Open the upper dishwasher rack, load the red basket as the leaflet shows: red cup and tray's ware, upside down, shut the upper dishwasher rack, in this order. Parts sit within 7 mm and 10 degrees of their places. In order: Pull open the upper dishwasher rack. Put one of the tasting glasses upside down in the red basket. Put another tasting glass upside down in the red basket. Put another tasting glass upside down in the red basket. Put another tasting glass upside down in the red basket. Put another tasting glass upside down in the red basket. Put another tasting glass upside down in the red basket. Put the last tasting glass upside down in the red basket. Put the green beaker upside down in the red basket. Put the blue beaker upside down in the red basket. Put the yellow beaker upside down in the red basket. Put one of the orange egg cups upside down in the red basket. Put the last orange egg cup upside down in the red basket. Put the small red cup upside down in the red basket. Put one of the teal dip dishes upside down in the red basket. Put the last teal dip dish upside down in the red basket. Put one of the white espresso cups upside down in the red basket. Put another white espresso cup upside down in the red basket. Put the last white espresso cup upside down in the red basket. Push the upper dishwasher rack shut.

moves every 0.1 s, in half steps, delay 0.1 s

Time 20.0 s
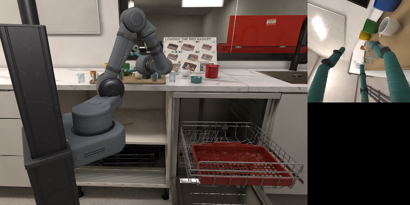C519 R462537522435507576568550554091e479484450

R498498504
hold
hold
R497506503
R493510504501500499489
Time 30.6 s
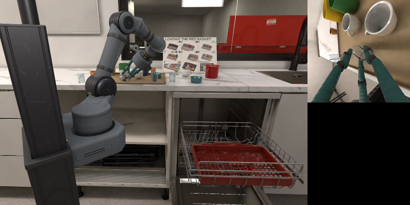C519 R456557530435565539573539557042e466486462

R500492500
R503482500
R510464499
R516452499
R517458500
R514470500
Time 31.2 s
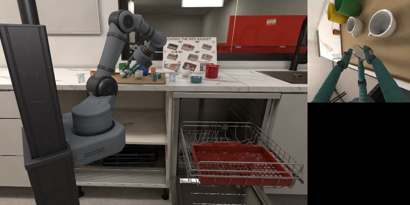C519 R458550530435565539573539556042e466485461

R506484500
hold
hold
R500500500
R501500499
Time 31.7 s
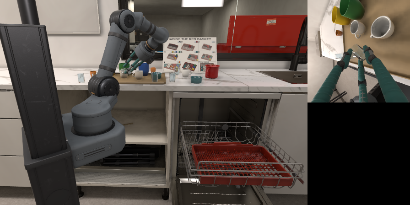C519 R460546530435565539573539557042e467485460

R509496489501500499500
R518490475
R537484454504498496500
R555482436504496493500
R574486421507494490500
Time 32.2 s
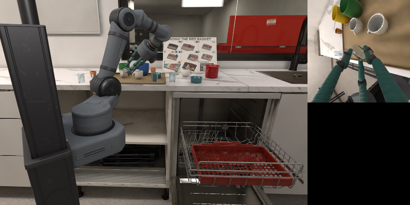C519 R465543523436566541574535558042e468483456

R587494415510492485500
R597506413512492480500
R603516419512490478500e543500473
R607528429515488475500
R609538435515486472500
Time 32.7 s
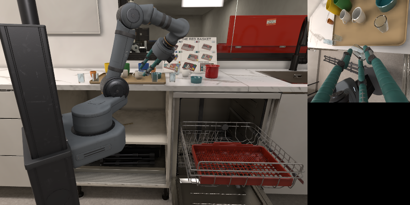C519 R491544501445571545574515566042e476481446

R610546439515486469500
R612550443516486465500
R610556450516486465500
R610560453515486464500
R611564458514486462500
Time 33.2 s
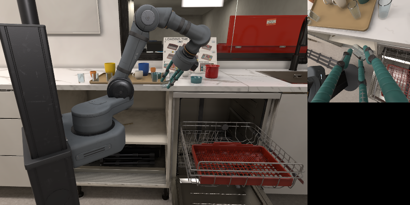C519 R520558486460577550563484576042e493484439

R610566462512486461500
R610568467511484459500
R613572470510484458500
R611574472510484458500
R608574474508484456500
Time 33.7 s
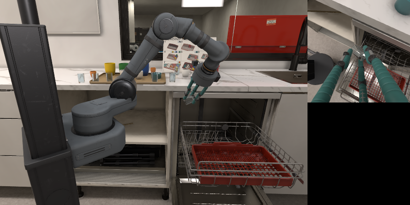C519 R550577477479582554539456581042e510491434

R608576480505484456500
R609578482504484458500
R609578484503484456500e548562493
R609580487501482455500
R606582493498482455500
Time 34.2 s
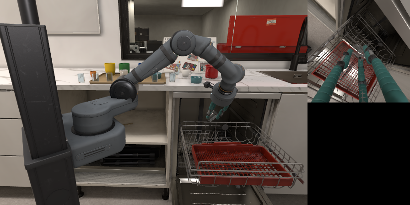C519 R579598471501582557505443582042e526505430

R608582494498484455500
R606582498496484455500
R603582501494484453500
R599582505494486456500
R593578508493486460500
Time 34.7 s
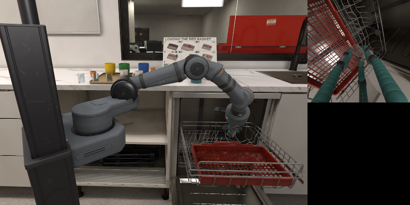C519 R607621471523580556469451582042e540528429

R580566509491488464500
R563552512494492470500
R541532511496496479500
R525518506499498487500
R511508506
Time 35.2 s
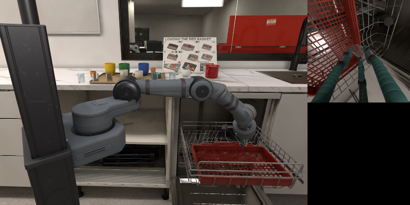C519 R624635473537575555451466580042e546549429

R504502504500500497500
hold
hold
R501506499499500501500
R501514499497500500500
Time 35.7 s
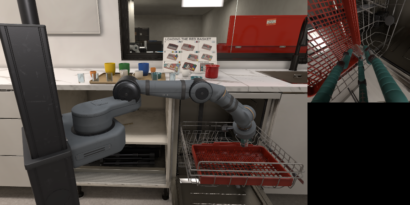C519 R625636473538575554450467580042e546551430

R503526500496500498500
R503536500
R503544500497502500500
R503546500
R501540501
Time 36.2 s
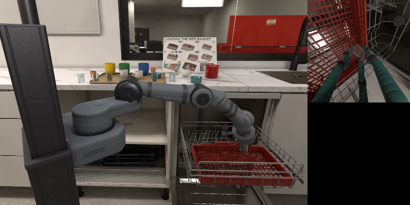C519 R626645473538576552450470581042e547557430

R500530500
R499518499
R500508500
R501502499
hold
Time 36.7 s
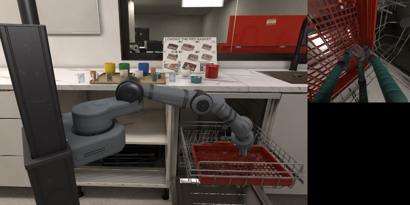C519 R626651473539576552450470581042e547564430

hold
R500500500
R500500500499500501514
R500500500499500501506
hold
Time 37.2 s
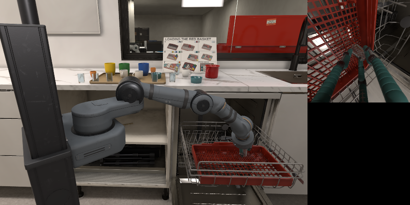C519 R626651473538577552450470581044e547564430

hold
hold
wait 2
R499496499
R497490497
R492480494
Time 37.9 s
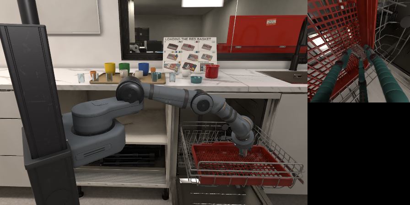C519 R626651473538577552450470581048e547563430

R487468493
R477452497500498500500
R466442502
R453428512503498503500
R442418517504498504500
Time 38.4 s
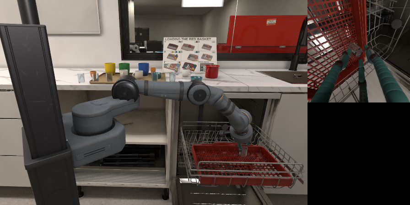C519 R621640472538576552450470581048e543552431

R433408519505496509500
R427402522508492512500
R426398521511490514500
R423394521512488516506
R423392521515486519500
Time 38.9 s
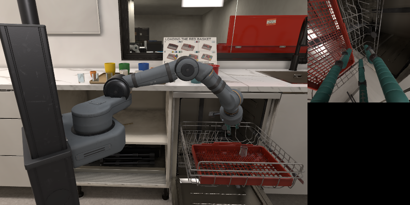C519 R603615477531575559449461577048e531527434

R423394521516484523508
R423394521521482527500
R422394522523480530504
R420396526525478532500
R417396529525476535505
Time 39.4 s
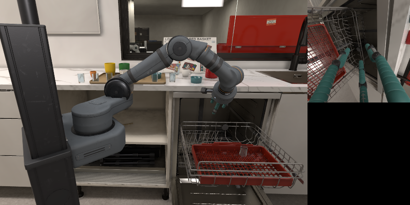C519 R582586482508568573450440562061e524509431

R416398536527474537500
R415402542530472540506
R414410552529470542500
R412418561527468543500
R412430573527468543500
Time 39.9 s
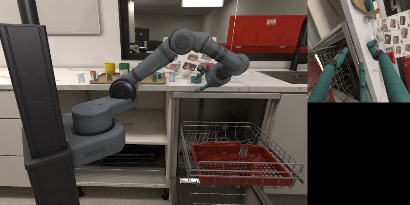C519 R559559493471546584464413534071e526504430

R417442579526468542500
R426456579523472536500
R439468572519476529500
R455480554514484520500e504532545
R474490533507490513500
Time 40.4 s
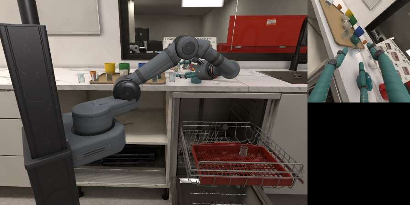C519 R538545513439513578490401509071e531511442

R487496515
hold
hold
hold
R498504507
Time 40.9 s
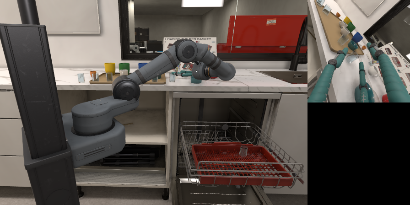C519 R535543517435507576495400506071e531514446

R495510513501500501494
R492518524
R489522532500500500490
R485528536
R482530539500502500500
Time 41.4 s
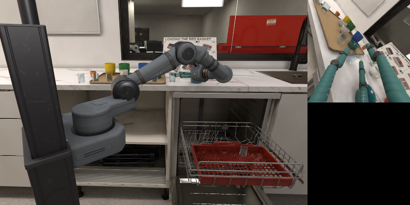C519 R533547522435507575496400505060e531516449

R484526532
R487520524
R493512513
R496506507500500500460
R497502503500500500460
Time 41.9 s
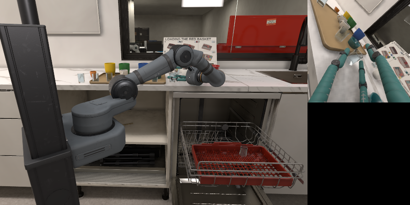C519 R529553529435506576496400505060e529519455

R499502501500500500460
R500500500500500500460
R500500500500500500460
R500500500500500500460
R500500500500500500460
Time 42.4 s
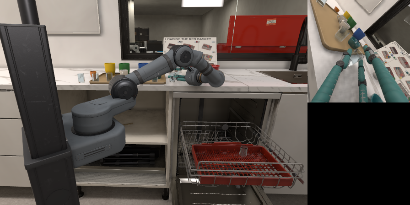C519 R529553530435506576496400505044e529519455

R500500500500500500460
hold
hold
R499490499
R496480498
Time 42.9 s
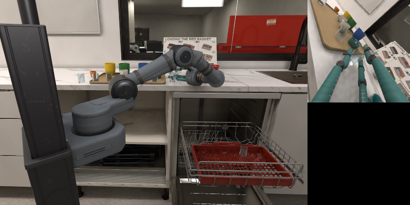C519 R528553530435506576496400505043e529519455

R489464500
R484454501
R483456502
R487468501
R494484500500500500500
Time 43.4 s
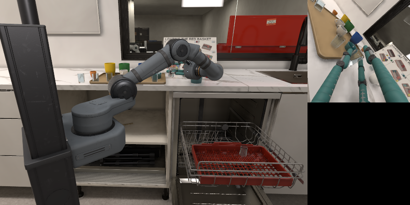C519 R526544530435507576496400505043e524513454

R499496499
hold
hold
hold
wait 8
R493486504
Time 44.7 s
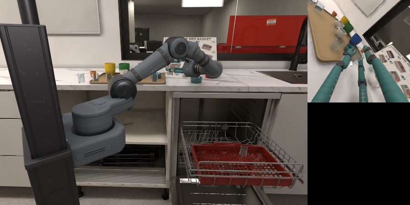C519 R525542530435507576496400505043e523511454

R484472507499500499500
R463456510495500491500
R440444513490500487500
R413444513485498481500
R395454511479496475500
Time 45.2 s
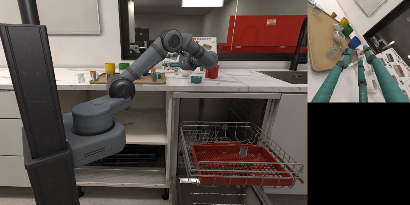C519 R517533532436513576490401509043e514502454

R384478508473496468500
R377500504470496462500
R377518501468494461500
R383528501466492461500
R390538500463492458500
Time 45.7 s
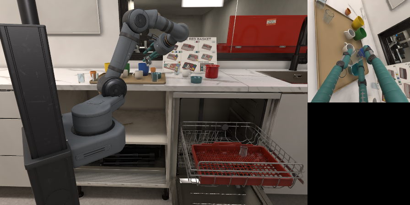C519 R486529534444549567461414531043e478484453

R395544500462492457500e388490507
R404548500462490457500e405498516
R414550502460490458500e423502526
R425550505459490459500
R435550507460490461500
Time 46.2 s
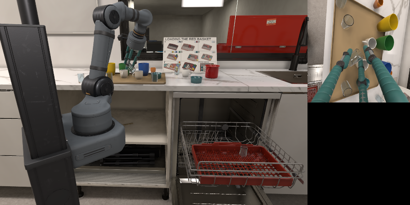C519 R458541534468587538429452551043e450481456

R450550509461490462500
R466548510464490465500
R478544512471492472500
R488540508479494481500
R494530503489496491500
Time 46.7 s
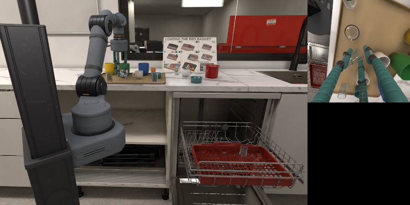C519 R446554536499600503415497553043e439489476

R500522500
R501516499
R501508499500500500514
R500506500500500500512
hold
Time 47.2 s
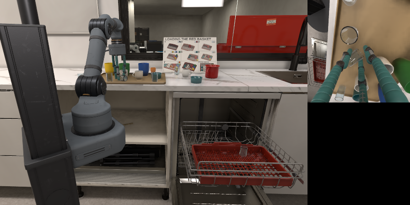C519 R445559536503600498415503552045e438491479

hold
hold
hold
hold
hold
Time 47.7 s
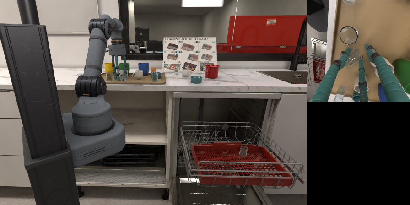C519 R445560537503600499415503552055e438491479

hold
hold
R500496500
R500488500500500503500
R500476500505500509500
R500468497509500516500
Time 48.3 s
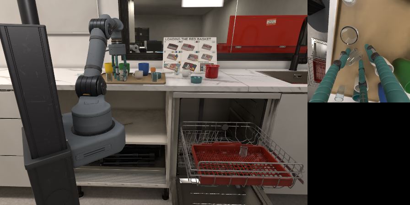C519 R445559537502600499415503552055e438491479

R503460492518500530500
R503458489524500543500
R509462486531500553500
R512468483535500557500
R523476481537500559500e551486449
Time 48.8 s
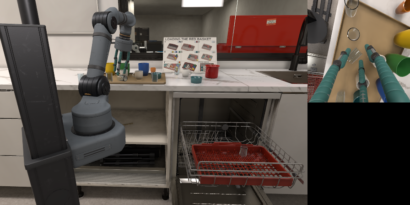C519 R446549534471594516419467549055e447485467

R535486478534500556506e560498468
R543496478531500553500e577506485
R552504476531500550500
R552506476529500545500
R546506481522500537500
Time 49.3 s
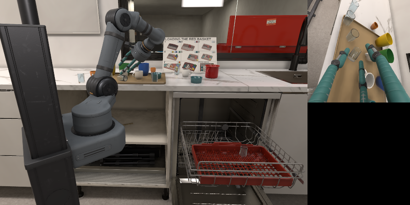C519 R455546528431559542450419530061e466484459

R533504488515500527500
R520502492509500516500
R507500496504500507500
R501500499
hold
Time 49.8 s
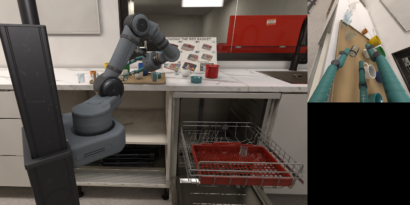C519 R463547525420535549470406518061e482489460

hold
R494504503
R490510507
R481518512
R474524516500498500500
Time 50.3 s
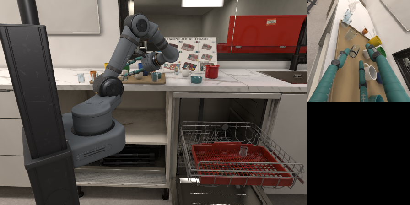C519 R462548526420536549470407519061e481489461

R470528520
R470532520
R474528516
R481520512
R490512507
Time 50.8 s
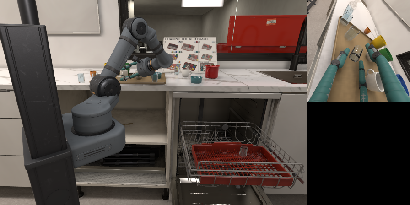C519 R454556531420535548470406518061e479491466

R494506503499500499460
R499502501499500499460
R499502501501500499460
R499502501500500500460
R500500500500502500460
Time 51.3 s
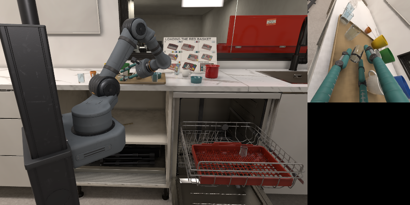C519 R453557532420536548469407518044e479492467

R500500500500500500460
R500500500500500500460
R500500500500500500460
hold
hold
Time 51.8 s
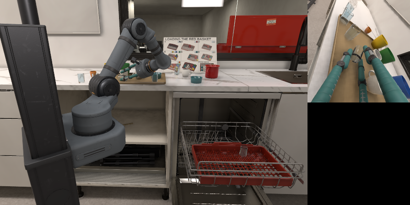C519 R453557532420536548469407518042e479492467

hold
R503492500
R503480500
R510464499
R516452499
R516456499
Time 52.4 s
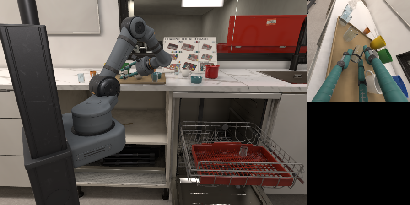C519 R454553532420536548469407519042e478490465

R511470500
R507484502
R503494500
hold
hold
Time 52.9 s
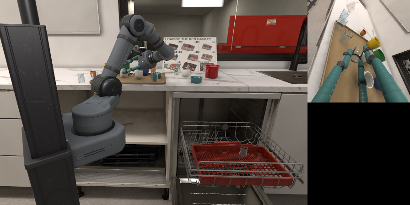C519 R457546532420536548469407518042e477489463

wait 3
R506496489502500496500
R513490473503500492500
R530482450506498486500
R544478430508496479500
R562482417509496472500
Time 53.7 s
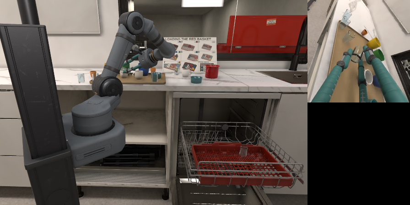C519 R460544526422540549463408516042e476486458

R573488409509494466500
R586500410508490465500e512490458
R594514419509488463500e523496469
R599528428509488463500
R604536432508490462500
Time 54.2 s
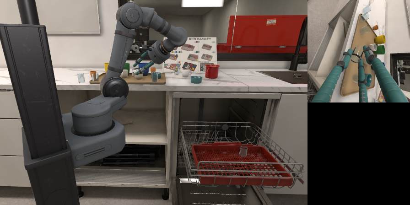C519 R481542503435557550436423505042e477481445

R608544439507490461500
R608550445505488462500
R609556452504486463500
R610560456502488462500
R609564460502488462500
